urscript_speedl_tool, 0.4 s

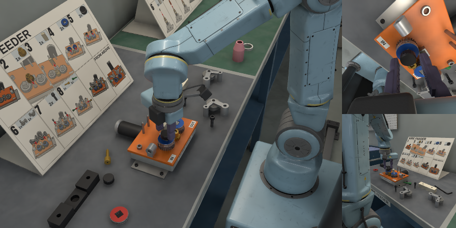R -19 607 622, 0 100 0, -64 1 77, 32. Camera 698, -2 66 75, 100 3 0

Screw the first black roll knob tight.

speedl(in_tool([-0.023, 0.010, 0.000, -0.01, 0.01, -1.74]), a=5)
rq_move(143)
